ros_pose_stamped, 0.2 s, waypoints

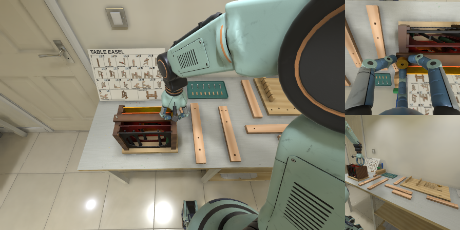R 376 222 231, 1 0 -100, 43 90 0, 30, tips 0 -23 147, 20 12 147, -20 11 146. Base. Camera 40 213 742, 54 3 -84, 5 -100 0
pose: {position: {x: 0.3762, y: 0.2224, z: 0.2308}, orientation: {x: 0.223, y: 0.975, z: -0.001, w: 0.008}}
gripper: {position: 0.0304}
thumb: {thumb_x: 0.0000, thumb_y: -0.0232, thumb_z: 0.1467}
index: {index_x: 0.0200, index_y: 0.0117, index_z: 0.1466}
middle: {middle_x: -0.0202, middle_y: 0.0114, middle_z: 0.1464}
base: {forward: 0.0000, left: 0.0000, turn_left: 0.000}

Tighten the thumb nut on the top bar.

pose: {position: {x: 0.3761, y: 0.2221, z: 0.2308}, orientation: {x: 0.223, y: 0.975, z: -0.001, w: 0.008}}
gripper: {position: 0.0247}
thumb: {thumb_x: 0.0000, thumb_y: -0.0182, thumb_z: 0.1467}
index: {index_x: 0.0160, index_y: 0.0087, index_z: 0.1466}
middle: {middle_x: -0.0162, middle_y: 0.0094, middle_z: 0.1464}
base: {forward: 0.0000, left: -0.0001, turn_left: 0.000}
